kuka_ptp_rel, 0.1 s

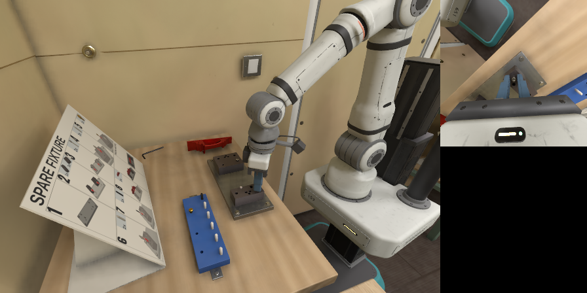R joints 7 3 126 0 51 -142, 428 -42 62, 0 0 -100, 70 71 0, 16. Torso joints 399. Camera 722 318 473, -38 -76 -53, -89 46 -2

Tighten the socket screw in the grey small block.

PTP_REL {A1 0.02, A2 -0.02, A3 0.00, A4 0.01, A5 0.04, A6 -6.54}
